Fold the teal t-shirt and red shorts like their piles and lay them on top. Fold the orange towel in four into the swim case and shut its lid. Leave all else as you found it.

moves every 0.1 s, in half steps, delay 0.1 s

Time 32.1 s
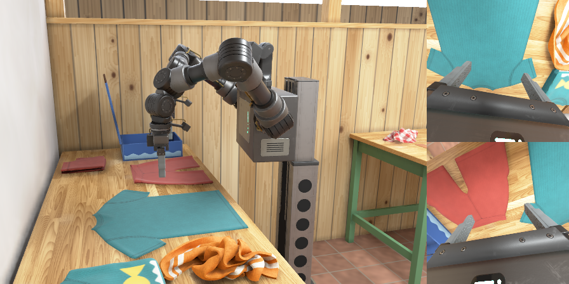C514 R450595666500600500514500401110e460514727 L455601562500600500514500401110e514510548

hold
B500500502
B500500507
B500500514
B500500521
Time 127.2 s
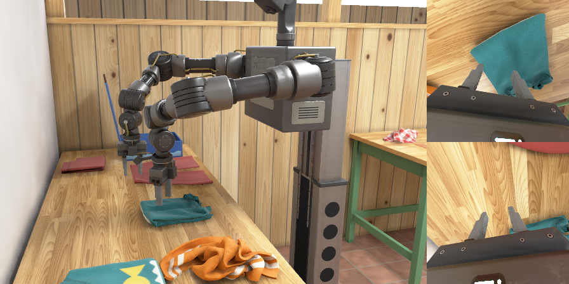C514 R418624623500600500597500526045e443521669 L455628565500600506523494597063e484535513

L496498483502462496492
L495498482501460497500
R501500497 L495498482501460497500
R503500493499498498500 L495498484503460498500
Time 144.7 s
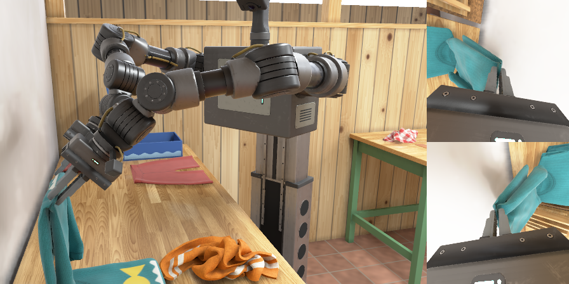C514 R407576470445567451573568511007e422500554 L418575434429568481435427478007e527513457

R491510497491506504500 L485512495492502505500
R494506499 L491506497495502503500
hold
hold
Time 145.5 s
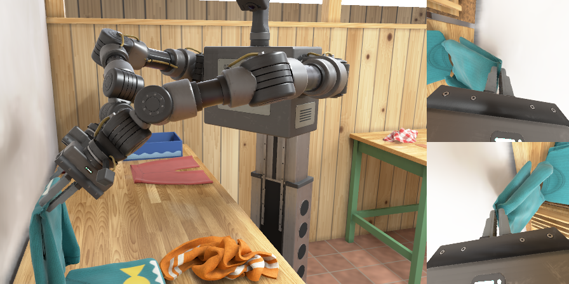C514 R405578469441563449571570504007e422503553 L414577433426564480438424483007e526517458

R501504502 L503504501
R506510501 L506510501
R508516502 L508516502
R509520503 L509520503
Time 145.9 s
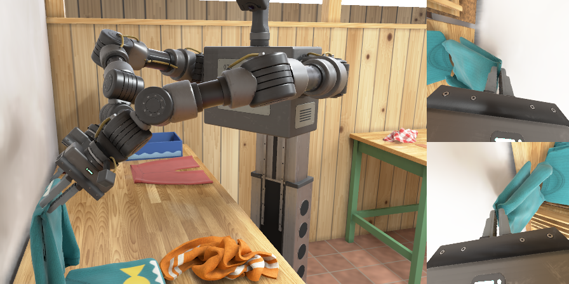C514 R405579470442563449572570504007e422504553 L415578433426564480438423483007e526518457

R511522505 L511524505
R513526506 L512526504
R515526505502500499500 L514524503
R516526506 L517526503502502499500
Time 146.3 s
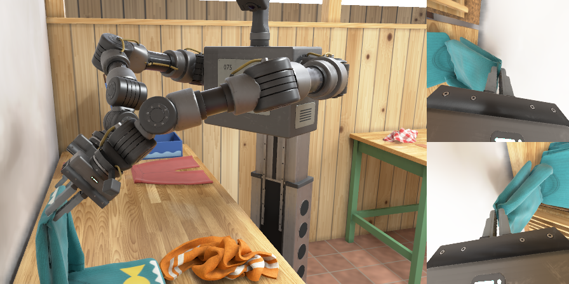C514 R408584470442563449572570504007e423508552 L417584434426564480438424483007e529521456

R519528507 L519528504
R522528507e511514488 L523530506e517508489
R523528506 L523526506
R526526507 L526526507
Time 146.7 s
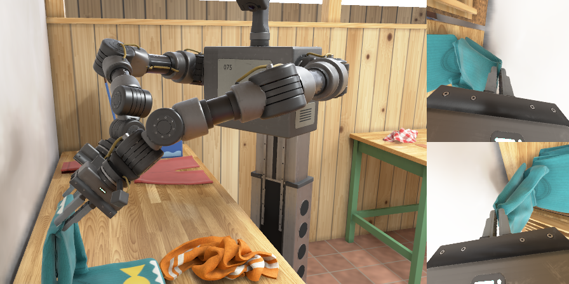C514 R412590472442564450572569505007e425511550 L421590435426565481437424483007e532523454

R530528509 L528528510
R530528509 L532528508
R532528508503502501500 L533528510503500501500
R533528510 L533528510
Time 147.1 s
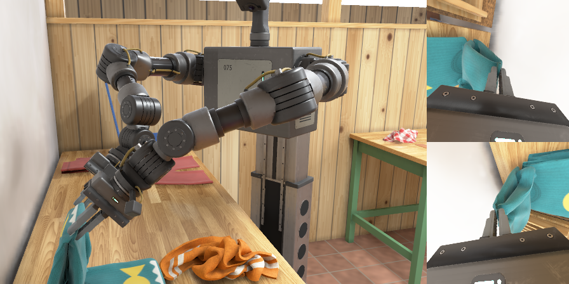C514 R417596473442564450572569505007e427516547 L427595437426565481437424483007e537526451

R535526510 L533528510
R535528510 L535530510
R535530510e520518487 L535530513
R534530511e523520485 L535530510
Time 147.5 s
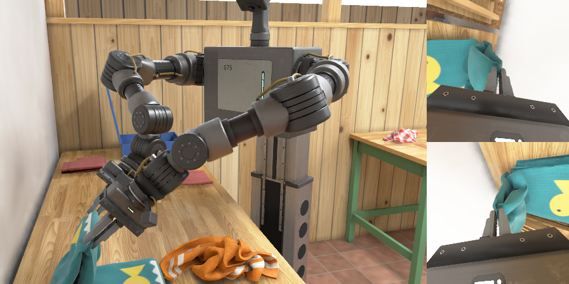C514 R425602475442564451572569505007e431520544 L434601439426565482438424482007e543529448

R534530511500500500500e521522484 L534530509502502499500
R534534511502500499500e517528486 L535534510
R526522507e517516489 L523518506
R513512506e508510495 L512512504
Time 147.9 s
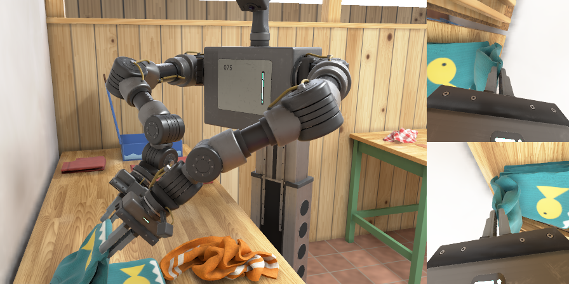C514 R432609477442565451572569506007e436525541 L442608441427566483437425482007e548532446

hold
hold
hold
hold
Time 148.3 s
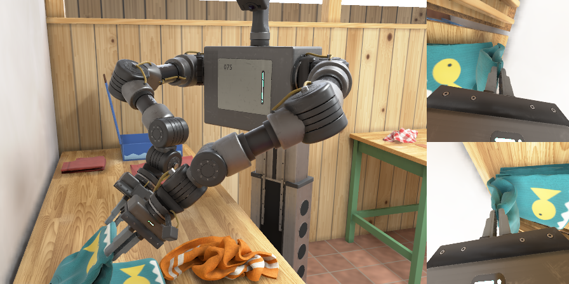C514 R432609478442565451572569506007e436525541 L442608441426566483437425482007e549532446

hold
hold
R513512506 L512512504
R527524509 L527524509
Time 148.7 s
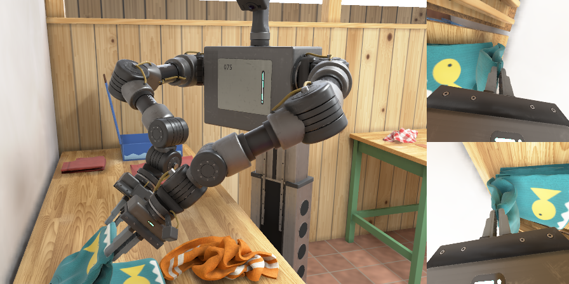C514 R433609478442565451572569506007e436526541 L442609441426566483437425482007e549533446

R535532510 L535532510
R536528507500500500500 L534530509
R533528510 L532530508
R531528511 L530528509502500499500e521508496
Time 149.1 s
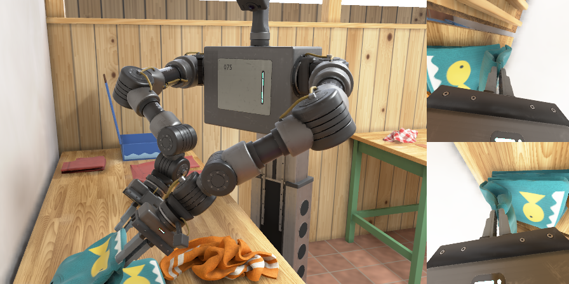C514 R440616479442565451572569506007e441532539 L449615443427566483437425482007e554537445

R531528511 L530526509
R530526509 L530526509
R529526507502500499500 L532526508
R529524507 L529524507
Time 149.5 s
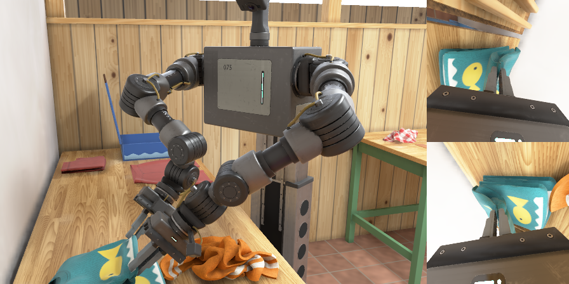C514 R446622481442565451573569506007e446537538 L455621445427566483436425481007e559539445

R527524509e526518492 L527524509500502500500
R525522510 L524522508
R524518508 L523520506502500499500
R523518506 L522518507
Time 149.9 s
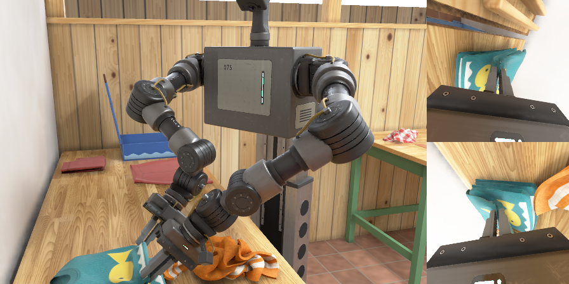C514 R451626483442566452573568506007e451541536 L461626446427566484436425481007e562542444

R520518506 L520518506
R518516505502500499500 L519516504
R518514505 L518514505
R515510505 L515512505
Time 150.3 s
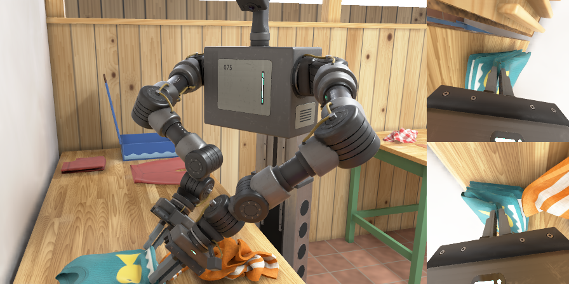C514 R455630484443566452573568507007e453544536 L465629447427567484436426481007e565544444

R509506503 L509508503500502500500
hold
hold
hold
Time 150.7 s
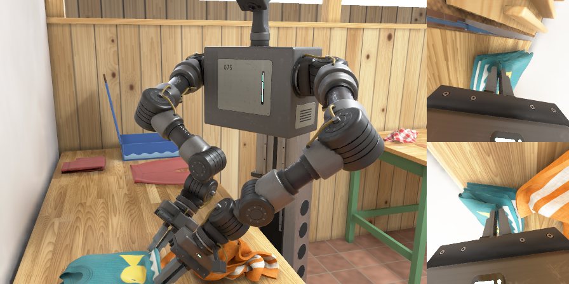C514 R457631484443567452573568507007e455545536 L467631448427567485436426481007e566545444

R501502502501500497500 L503500501502500496500
R504504502501500494500 L504502499503500493500
R504504502503500493500 L506504501503500493500
R504504502504500492500 L506506501503500493500
R507506503504500492500 L506506501502500492500e490488499
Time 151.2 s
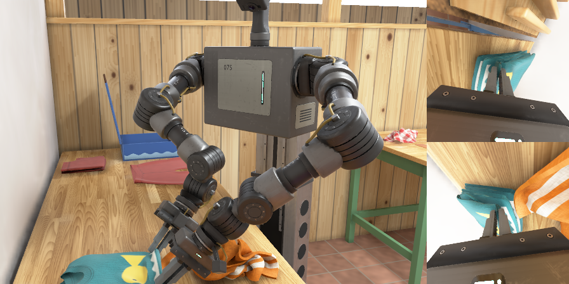C514 R458632485445569453575565508007e453545536 L468631448430570486433428480007e566544444

R509506503504498492500 L506506501502500492500
R508506504502498492500 L507506503502502492500
R507506503502498492500 L508508502504502492500
R504506502503500493500 L506506501504500492500
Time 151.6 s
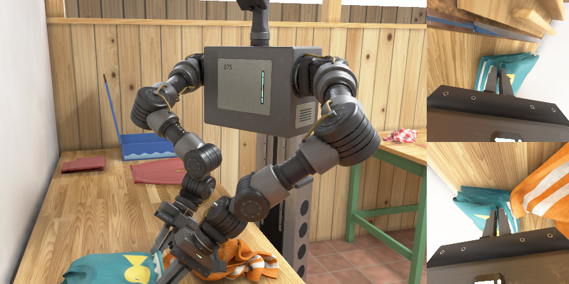C514 R459633485450573454579561510007e450544537 L469633448433574488429433479007e564542444

R503504501503500493505 L506504501503500493505
L503502501
R498498501501500497512 L499500498501500497511
R494496499 L494496499
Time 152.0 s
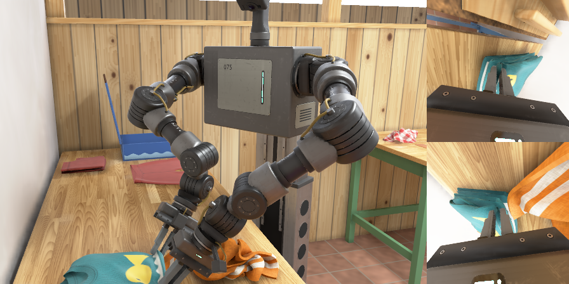C514 R460634485452576455581558511018e449544538 L470633448436576489427435478018e563541444

R492494498500500500507 L492492498500500500508
R492494498 L493494500
R496494501 L496496501
R509494506502498496500 L508496502501500497500
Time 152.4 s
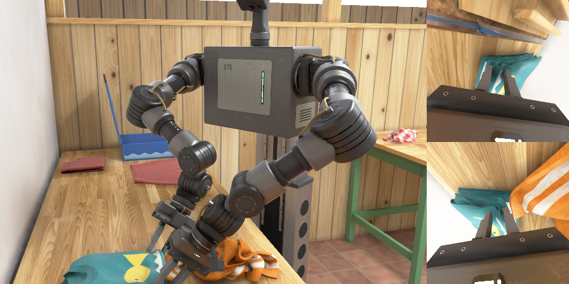C514 R459633485452576455581558511026e448543538 L468632448436576489427436478026e562541444

R523492509504496492500 L519492504503500493500
R533486514504496492500e504484495 L529490505503500491500
R536480519504498492500 L532486505503500491500
R531468525504496492500 L533478507503502491500
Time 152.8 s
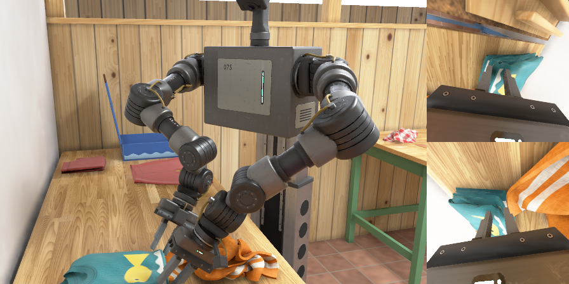C514 R463631487457579456583553515026e448540537 L473631449440579491424439477026e565537443

R523458528505496489500 L533470507503502491500e516460492
R515452531505496489500e483446499 L528462506503500491500
R509450535505496489500e491420497 L523456506503500491500
R506448539506496491500e488414496 L522452505503502491500
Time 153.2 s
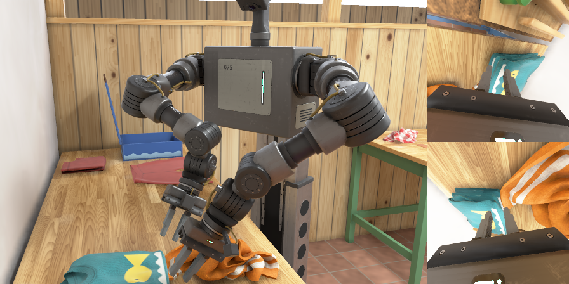C514 R468622493464583458586547519026e444529537 L479624450445583493420445476026e568529442

R504446543506496491500e482424505 L522450505504502488500
R505448544505496489500e481428510 L518448505504500488500
R502452547505496489500e477432515 L513448506503500491500
R497458547507496488500e473446520 L513452506503502491500
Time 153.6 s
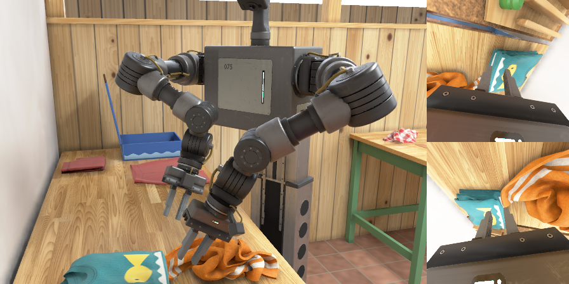C514 R469611502471587460589540523026e440514539 L483614451451587495416452475026e569519441

R496462545505496489500 L511454502503502491500
R497468543505496489500 L511458502505500489500
R495470539506496491500e473456525 L507460503503500491500
R494476535506496491500e479454523 L505468504503500491500
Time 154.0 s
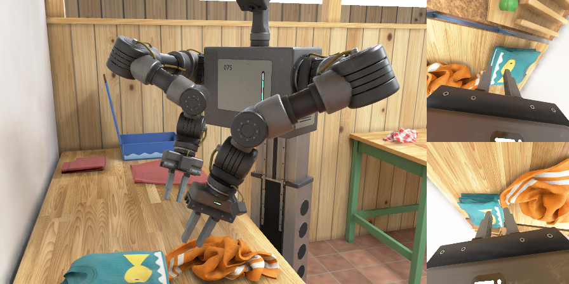C514 R469603511479590462591533527026e433505544 L486604451457590498413458474026e569511442

R495482529504498492500e477464523 L504474502503502491500
R497490517e485482514 L503484498
R499498506501500497500
R500500500 L500500500
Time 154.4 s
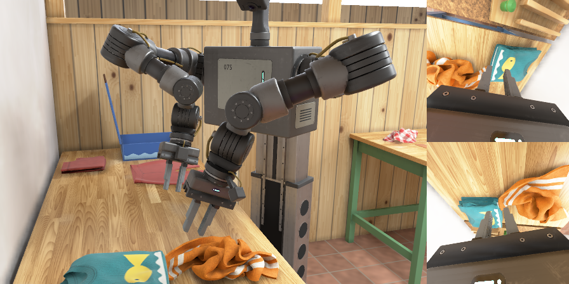C514 R468600516483592464591528529026e431501547 L486599452461592500411462474026e568508442

L500500500
hold
B499500503
B497500510
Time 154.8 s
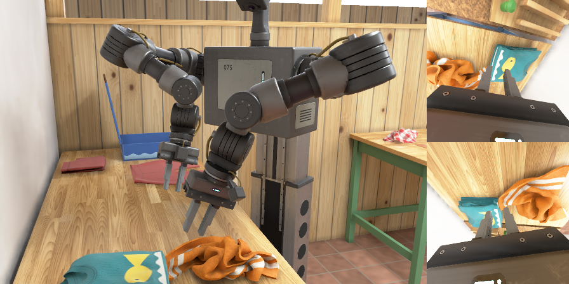C514 R468600516484592464592528529026e431501547 L486600451461592500411463474026e568508443

B493500521
R504498499 L504498499 B489500533
L507498500 B485499544
B483499552
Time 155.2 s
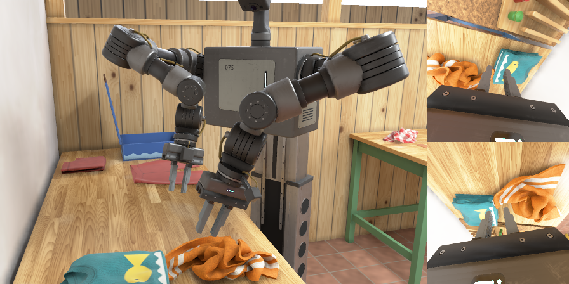C514 R474601514486592463590527535026e435501543 L496600450462592498412463469026e579508446

B480499559
R500500500 L501498502500498500500 B478499565
R500500500500498500500 B476499571
B475498575
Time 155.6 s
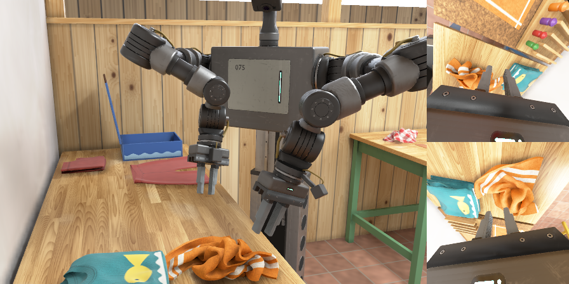C514 R495600509493592461582528550026e451501531 L529600451463592491420463453026e610508462

B474498578
L504500502 B474498576
B475498573
B477498571
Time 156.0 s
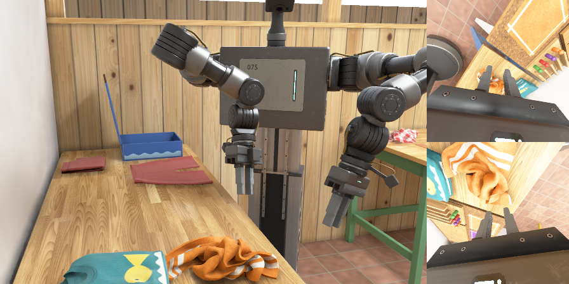C514 R526600510504592461565528570026e480501519 L574600463466592481435463434026e653508499

B478499566
L497500499 B480499558
B483499552
L497498499 B486499543
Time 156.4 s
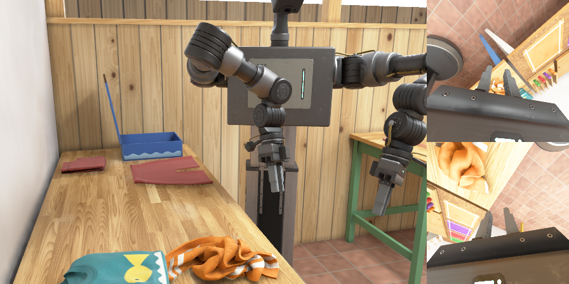C514 R548600516511592462551528582026e500501516 L604600479471592475449463422026e674508527

L496500498 B489499532
B493499521
R494500499 B497500510
R494502499500502500500 L495500496 B496500503
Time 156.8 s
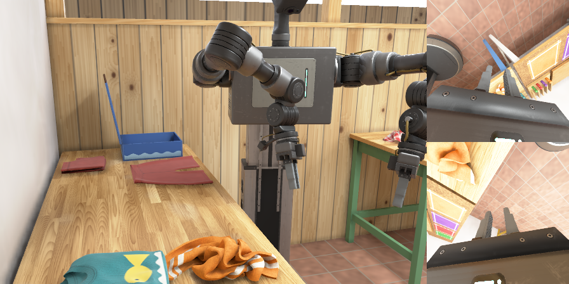C514 R557600520514592463544528586026e508501515 L616599488473592472456463418026e680508539

R496502498 B488500501
B477500501
B467500499
B458500498
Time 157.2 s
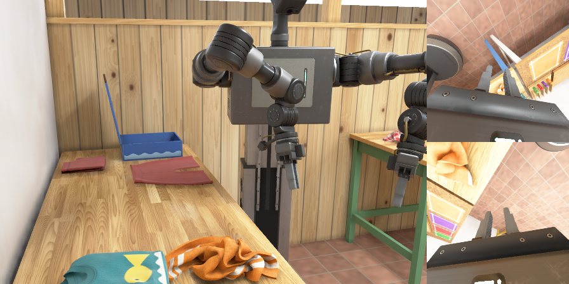C514 R557601525514592463544527586026e508501524 L616600493473592473456463418026e679508548

B449500498
B443500499
B438500499
B436500499
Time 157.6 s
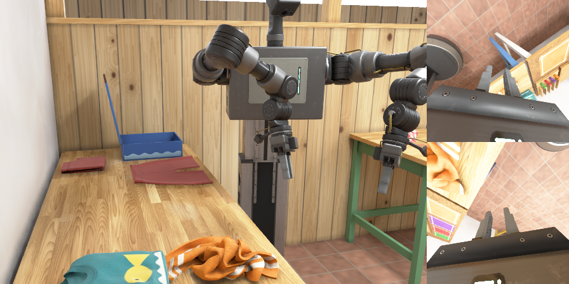C514 R555600546514592463544528586026e507501542 L615600514473592473456463418026e678508566

B434500500
B433500500
B435500500
B439500501
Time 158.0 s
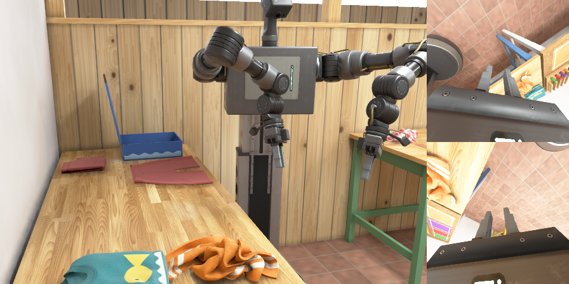C514 R554600575514592463544528585026e506501571 L613599543473592472456463418026e677508594

B445500501
B452500501
B459500500
B468500500
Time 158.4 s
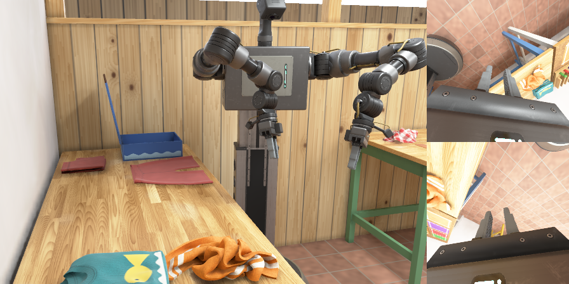C514 R553600602514592463544528585026e504501599 L612599570473592472456463418026e676508624

B479500500
B490500500
B497500499
B500500495
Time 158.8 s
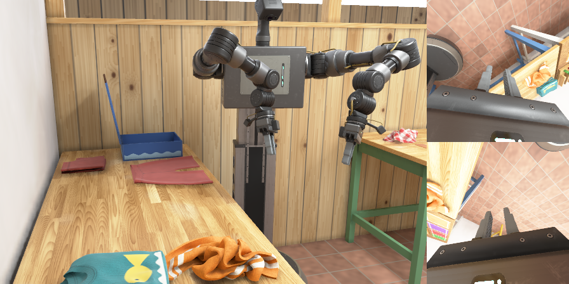C514 R552600610514592462544528585026e504501606 L611599578473592472456462418026e675508629

B501500488
B501500480
L497498502500502500500 B500500472
B500500465
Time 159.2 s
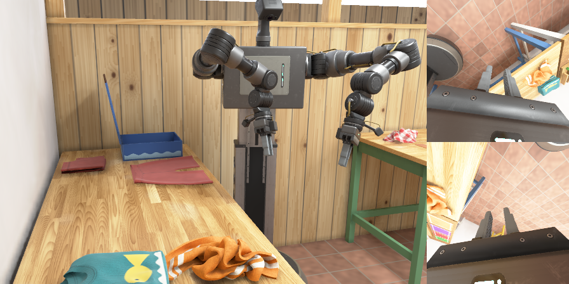C514 R547600610512592462548528583026e497501608 L605599575472592474452463420026e670508622

R497500499 L497500499 B500500459
L497500499 B500500452
L497500499 B500500447
B500500441
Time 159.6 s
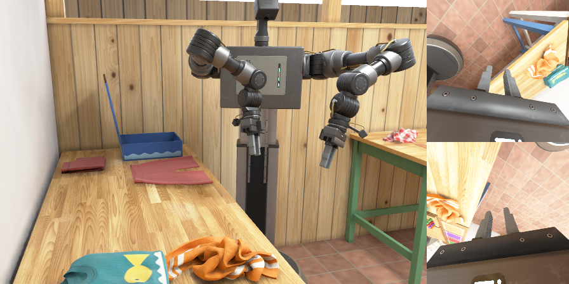C514 R535600611508592461557528577026e486501614 L588600569469592478443463427026e659508610

B500500437
B500500432
R498500501 L498500501 B500500427
B500500424
